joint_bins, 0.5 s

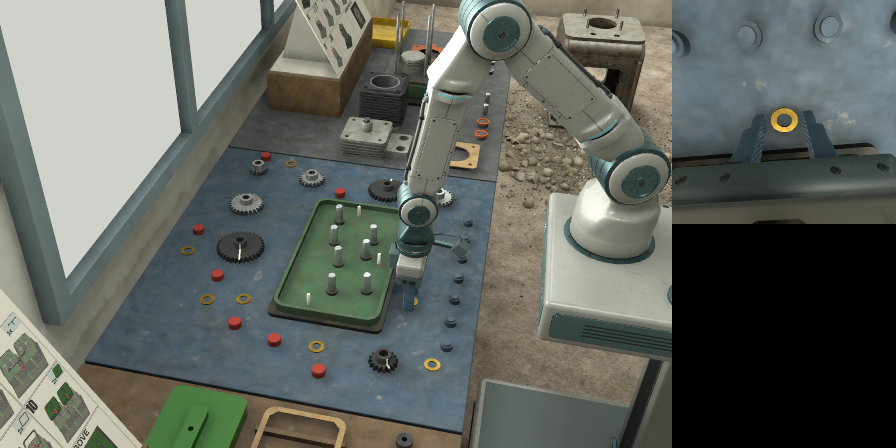R joints -18 40 -1 131 5 10 12, 409 109 2, -1 0 -100, 0 100 0, 40. Torso joints 518. Base. Camera 282 1265 1039, 19 -78 -60, -97 -24 1

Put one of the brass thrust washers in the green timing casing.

126 120 126 131 128 132 129 53 128 128 128 128
